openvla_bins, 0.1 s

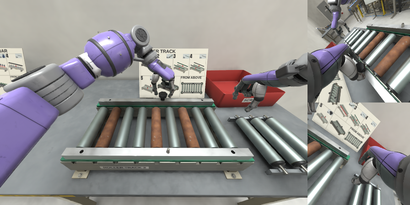R 325 -2 380, 0 78 63, -1 -63 78, 35, tips 15 12 124, 14 81 125, 6 44 74, -10 40 66. L 40 -39 446, 1 77 63, -95 -19 25, 28, tips 15 -17 125, 15 -77 126, 6 -43 74, -10 -40 66. Base. Head 0 39. Camera 1201, 0 -78 -63

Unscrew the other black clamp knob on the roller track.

128 128 128 128 128 128 94 128 128 128 128 128 128 128 128 128 128 128 128 128 128 128 128 128 128 63 128 123 128 128 132 128 128 128 128 128 128 128 128 128 128 128 128
